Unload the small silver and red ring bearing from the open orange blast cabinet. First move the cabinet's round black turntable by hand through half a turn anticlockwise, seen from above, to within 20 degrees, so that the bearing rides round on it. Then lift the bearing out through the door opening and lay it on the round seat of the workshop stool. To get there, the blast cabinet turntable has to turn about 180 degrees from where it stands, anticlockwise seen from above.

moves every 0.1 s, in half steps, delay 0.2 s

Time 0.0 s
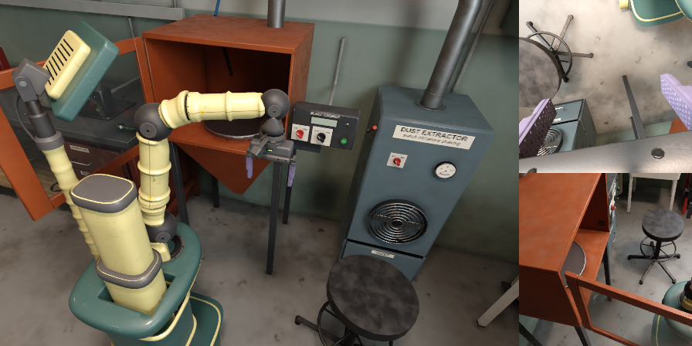C536 R510630423500600500404500528110e434587426

hold
R496502509
R491504524502500500500
R483506548506498499500
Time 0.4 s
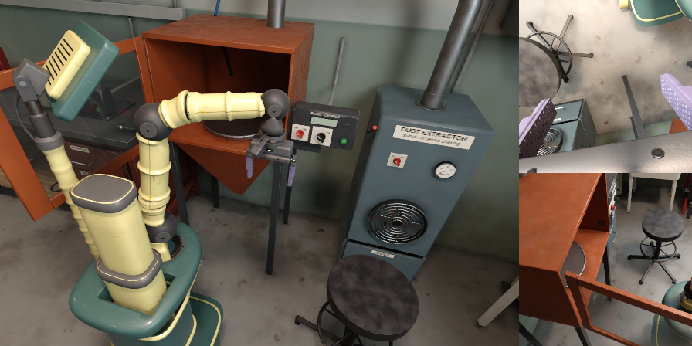C536 R510630423500600500404500528110e434587426

R475510570507498496500
R468512586509498496500
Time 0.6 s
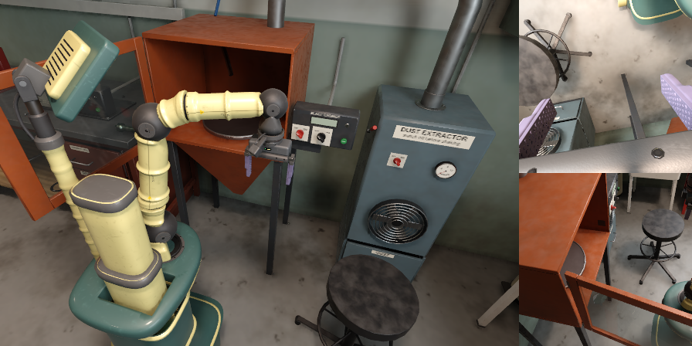C536 R509630426500600501404500528110e432586425

R464514595512498498500
R463516601512498498500
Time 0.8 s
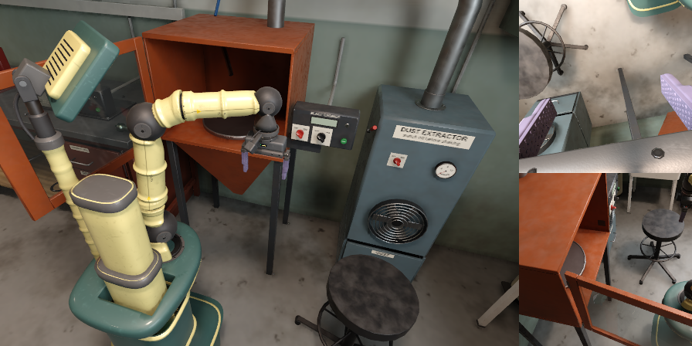C536 R506632435501600504404500527110e429586425

R463516603512496498500
R461514602512496498500
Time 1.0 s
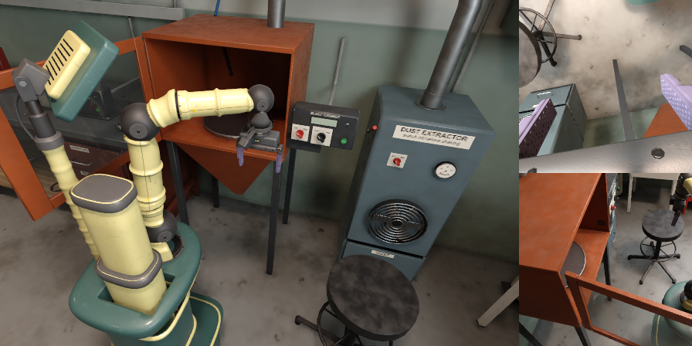C536 R502633446502600508404500527110e425586423

R463514601512498498500
R463514601512498498500
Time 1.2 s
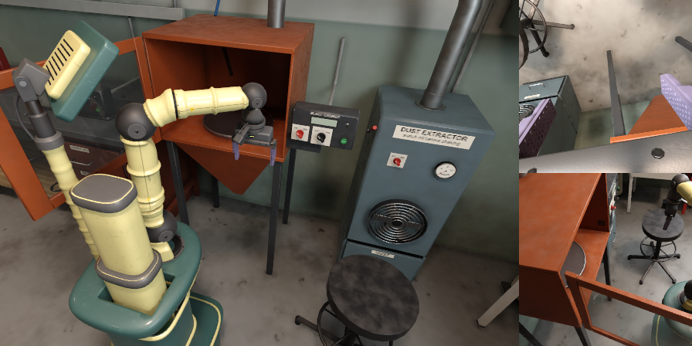C536 R497635457503599512403500525110e423586423

R461514603512496498500
R461514602512496498500
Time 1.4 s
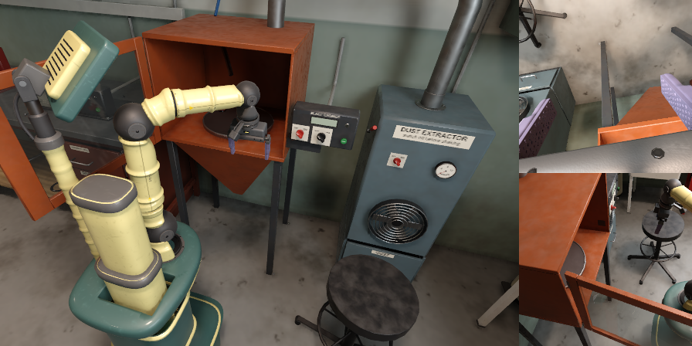C536 R493637468504599516403500525110e422586423

R463514601512498498500
R463516601512498498500
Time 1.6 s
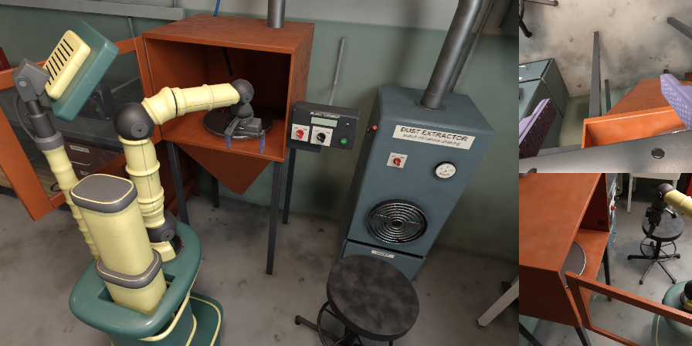C536 R489638480505598520403500523110e422586423

R463516603512496498500
R463516603514496497500
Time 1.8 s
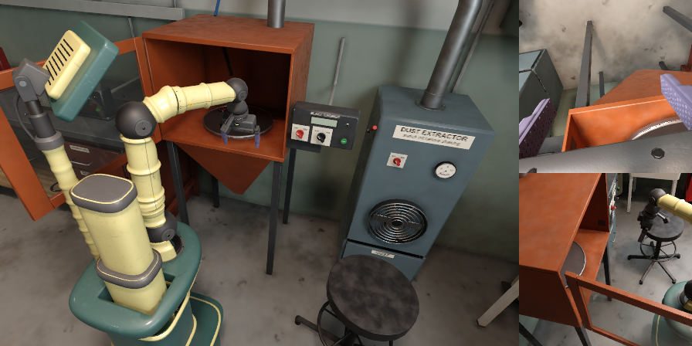C536 R485640491506597524403500523110e422586425

R463514601514498497500
R461514602512498498500
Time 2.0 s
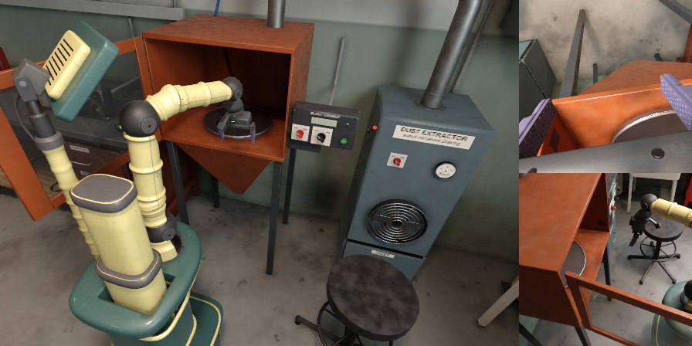C536 R481642502506596528402500521110e424586427

R463514601512498498500
R463514601512496498500
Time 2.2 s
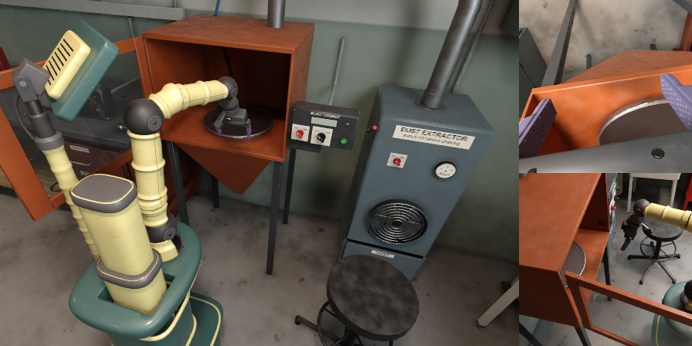C536 R477644513507594533402500521110e425586430

R463514601512496498500
R463516603512498498500
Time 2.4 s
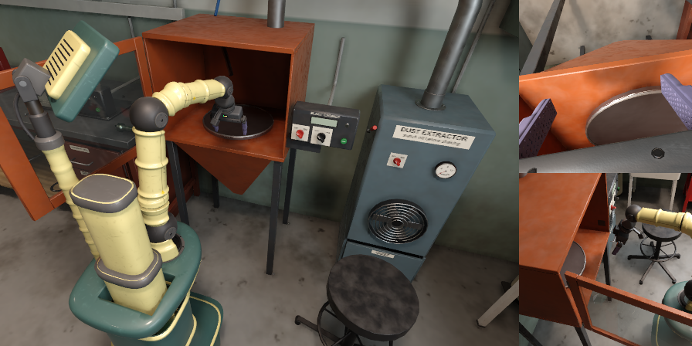C536 R473645522507593536402500520110e427586435

R463514603512498500500
R463514601514496497500
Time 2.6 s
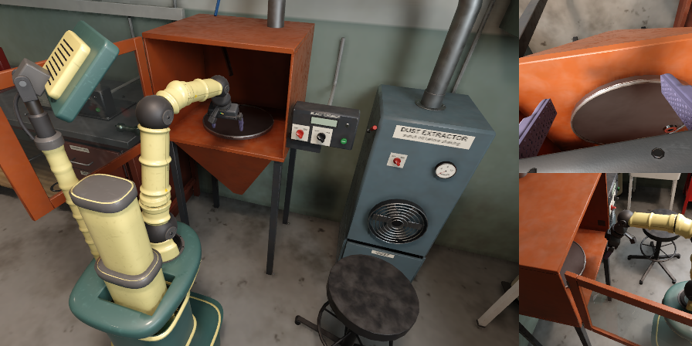C536 R468647536508591540402500518110e430587440

R463514601514496497500
R464512597512498498500
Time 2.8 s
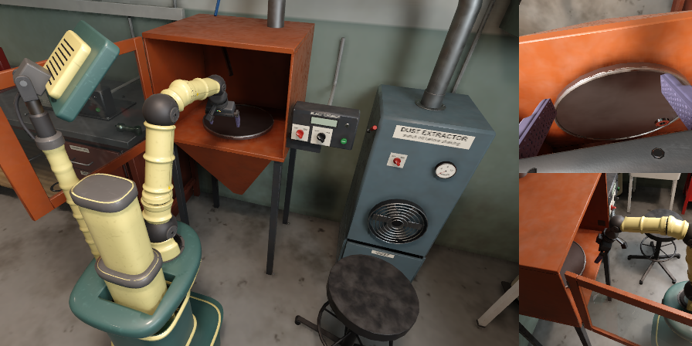C536 R464649548508589544402500517110e432589447

R464512597512498498500
R459514604512496498500
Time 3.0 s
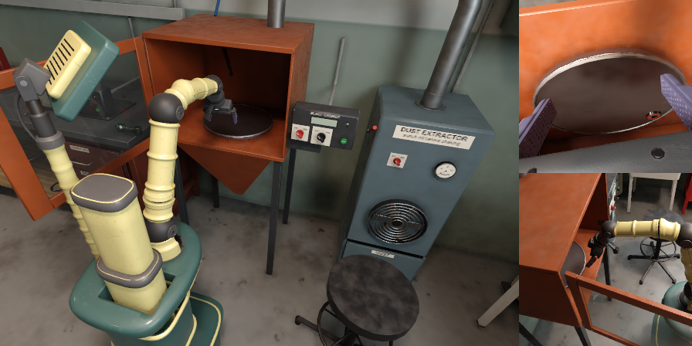C536 R460650559508587548401500517110e433591454

R458516606512496498500
R459514604514496497500
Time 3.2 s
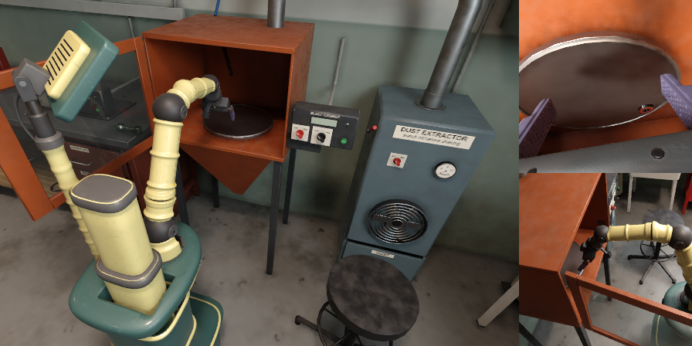C536 R458651566508586551401500516110e434594461

R461512600514498499500
R468512594512498500500
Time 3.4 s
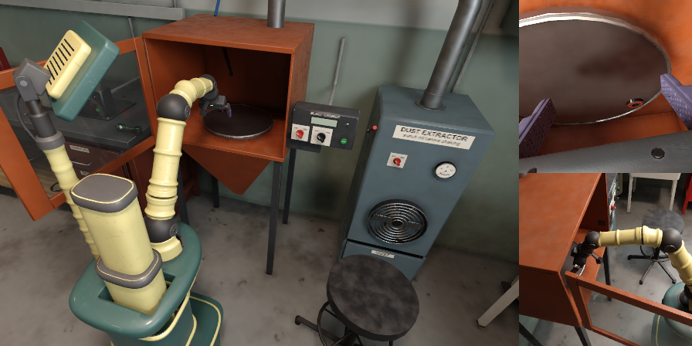C536 R451654581508583555401500514110e434598469

R476512584510498498500
R482508565508498498500
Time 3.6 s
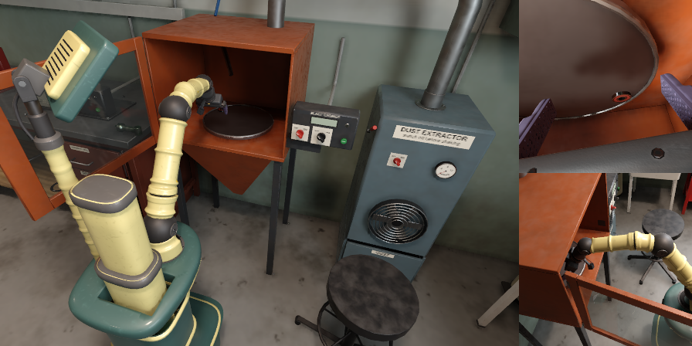C536 R446655592508580559401500513110e433602477

R487504545506500499500
R492502524504500499500
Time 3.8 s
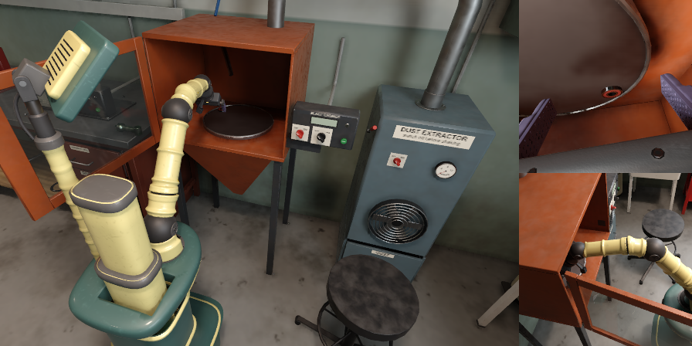C536 R445656599508579561401500513110e432608485

R498500509
hold
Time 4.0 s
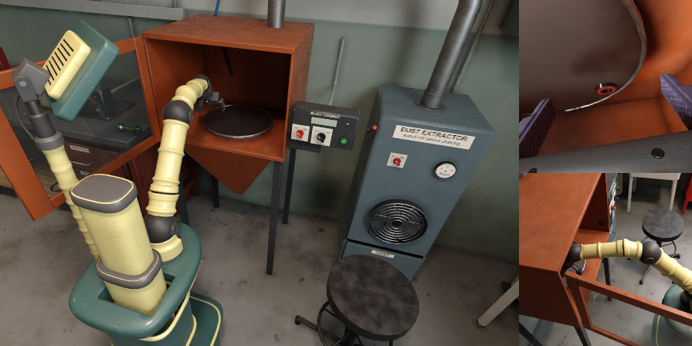C536 R443657605508577563401500512110e431611489

hold
hold
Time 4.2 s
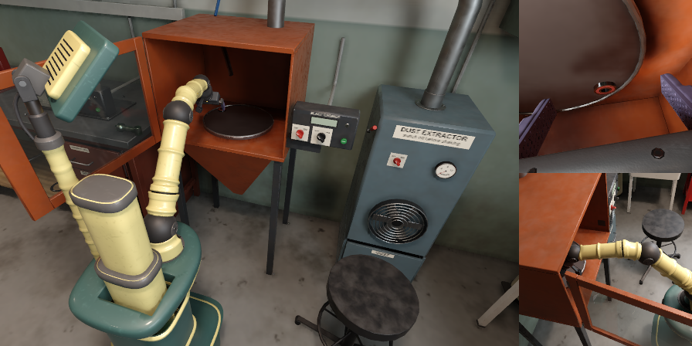C536 R443657606508577563401500512110e431612490

hold
hold
R497498496
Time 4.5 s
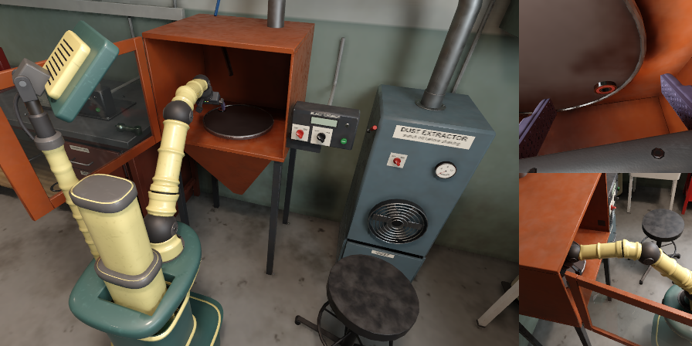C536 R443657605508577563401500512110e431612490

hold
R498498498
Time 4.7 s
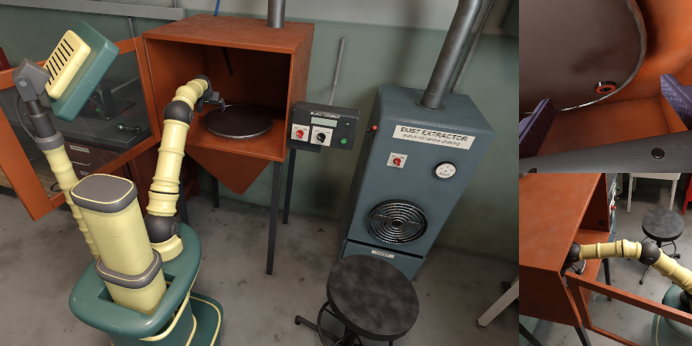C536 R443657606508577563401500512110e431612490

hold
R500500500
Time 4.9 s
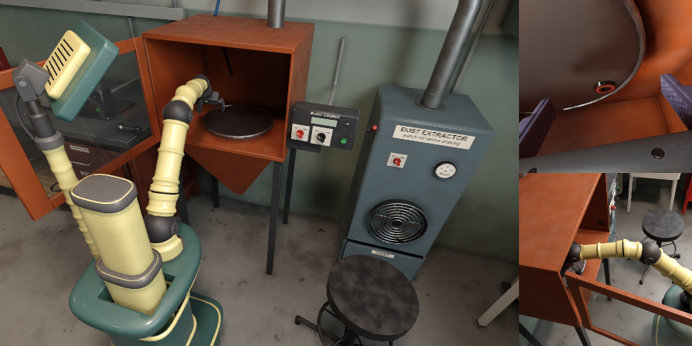C536 R443657605508577564401500512110e431612490

R500502502500500500460
R503510514500500500460
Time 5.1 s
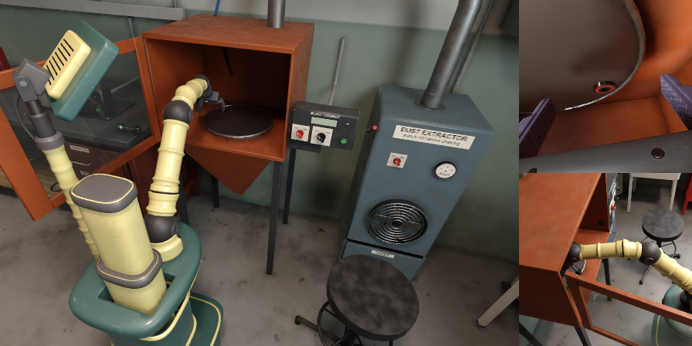C536 R443657605508577563401500512110e431612490

R504518532500500500460
R508532551502500500460
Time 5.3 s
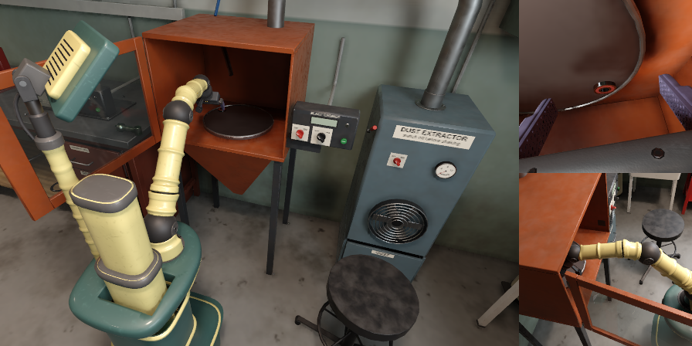C536 R443657606508577564401500512096e431612490

R508542564502500500460
R508544564500500500460
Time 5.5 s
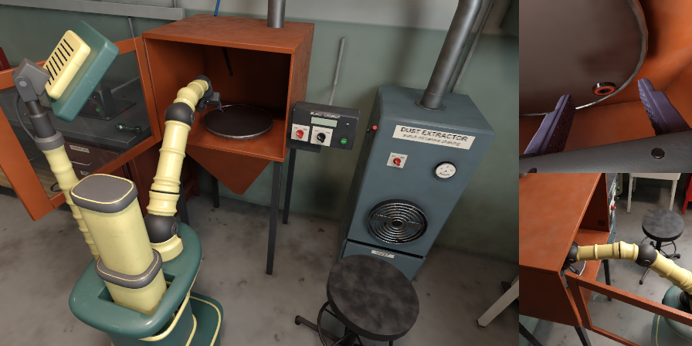C536 R443660610508577564401500512057e432615493

R506542552500500500473
R504538530
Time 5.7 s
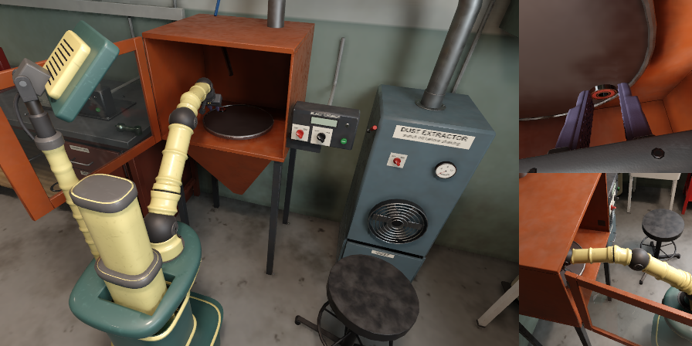C536 R444665617508577564401500512017e432623500

R503534514
R503528504
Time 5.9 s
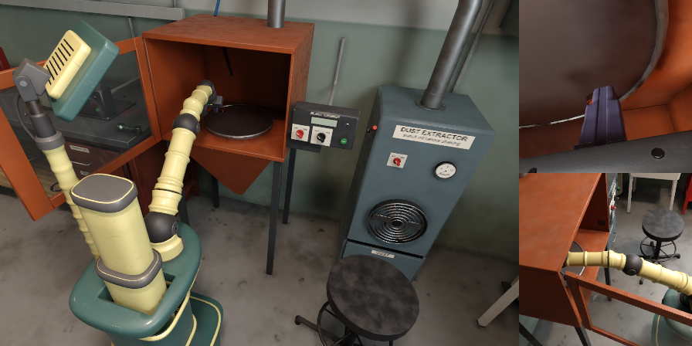C536 R445670622508577563401500512000e433632507

R502522500
R502512498
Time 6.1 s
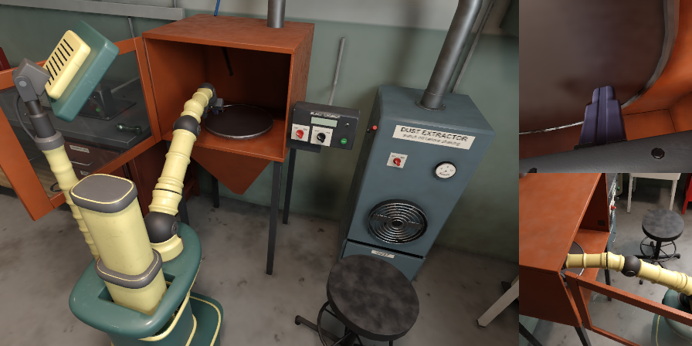C536 R445673623508577564401500512000e433635508

hold
hold
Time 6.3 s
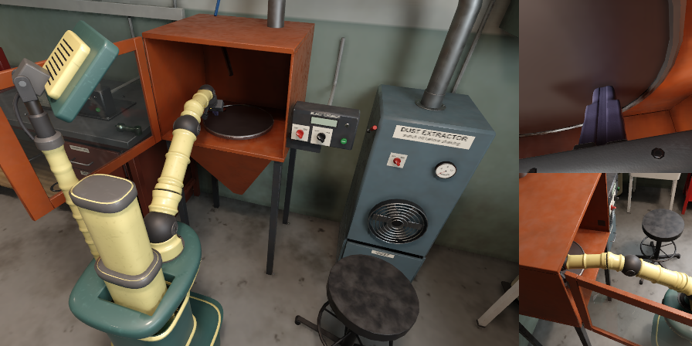C536 R445674623508576564401500512000e433634508

R498510488
R495508474
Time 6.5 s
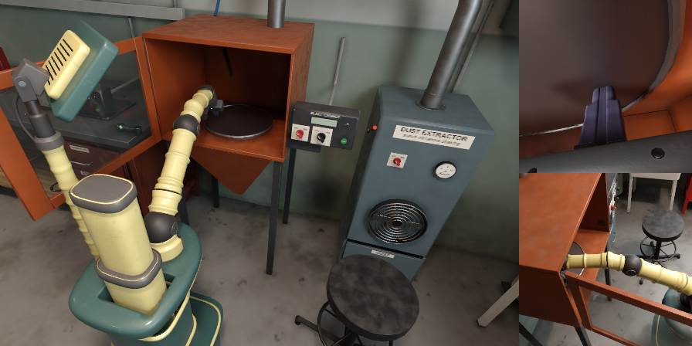C536 R445674623508576565401500512000e433634508

R493508454
R495508442
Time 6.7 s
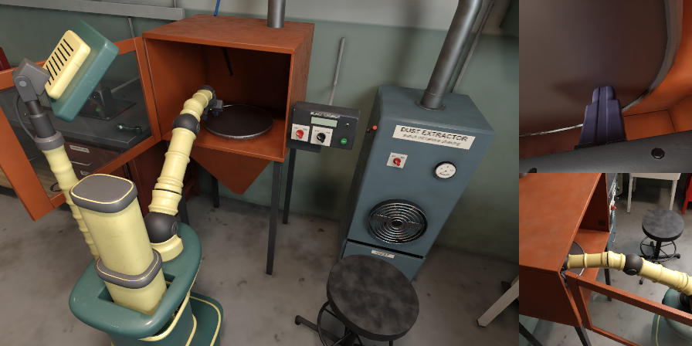C536 R445674622508576565401500512000e433632507

R502508428498502500500
R509508423
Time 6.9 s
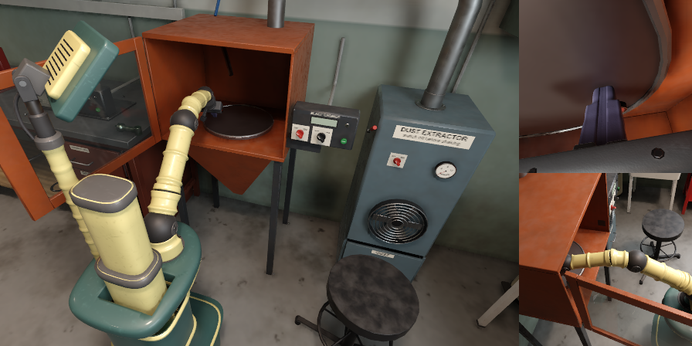C536 R444674617508576565401500512000e432626502

R521508422496504501500
R530508425496508501500
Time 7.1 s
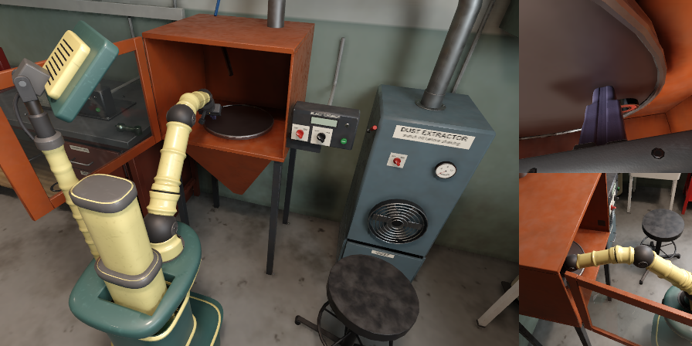C536 R444674609508575565401500513000e432618496

R539508429498510498500
R548508433498510498500
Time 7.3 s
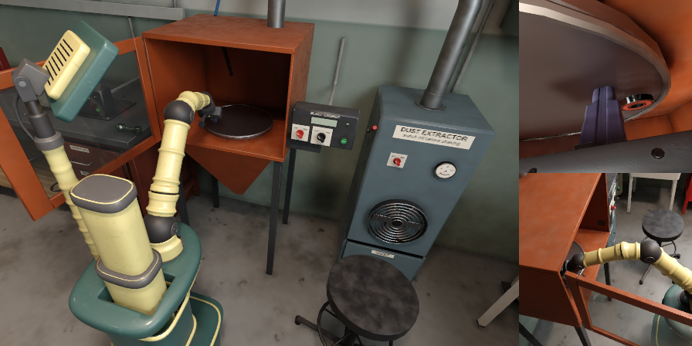C536 R446674601509576565401500514000e433611489

R556508442496510501500
R565508448496512501500
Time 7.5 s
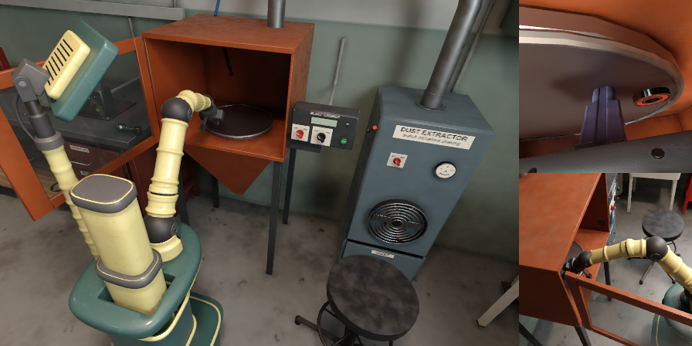C536 R450674594512576564402500518000e433606483

R571508457498514500500
R575508467498514500500
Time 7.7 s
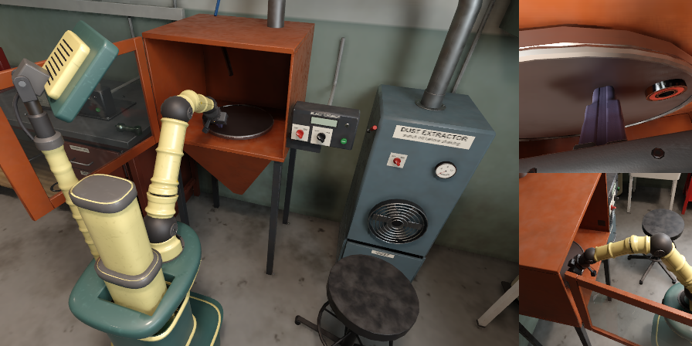C536 R456674587514576564402500521000e434603479

R581508476498514500500
R583508486498516500500
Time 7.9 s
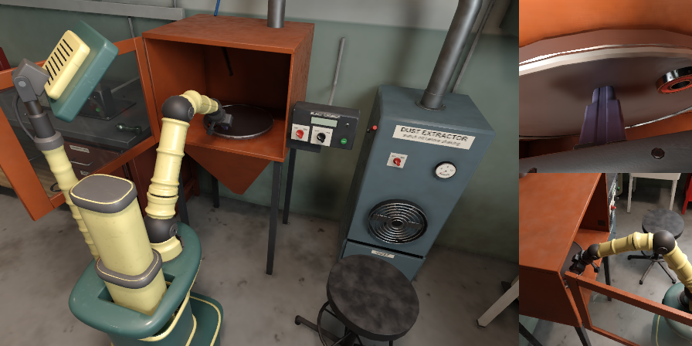C536 R464674583517576563403500526000e436602476

R583508498498514500500
R581508506498512500500
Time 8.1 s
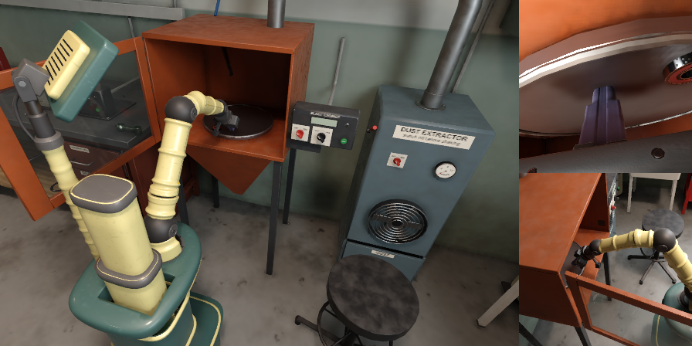C536 R472674581520576562405500531000e439602475

R579508517498512500500
R577508528498510500500
